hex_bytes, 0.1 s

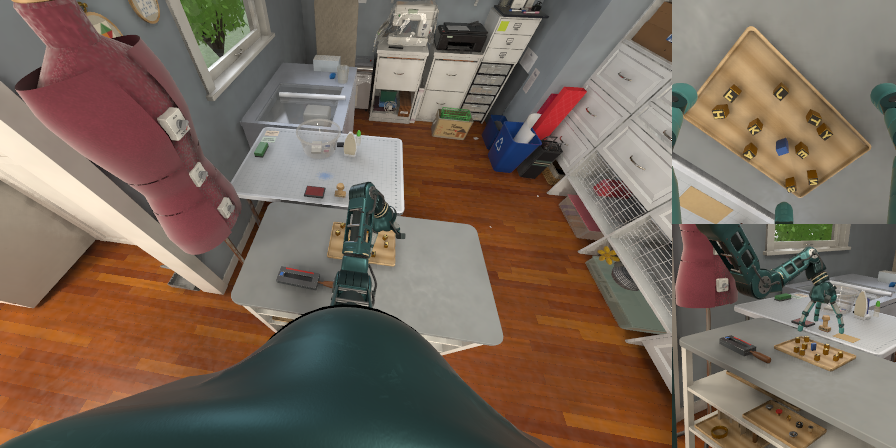R 146 701 439, -1 100 -1, -100 -1 -9, 148, tips 0 -84 153, 73 42 153, -73 42 153. Base. Camera 1581, 0 82 58, 100 0 0

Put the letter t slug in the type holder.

7DC7E980B7FA81A827000800800800800800800800800800800800800
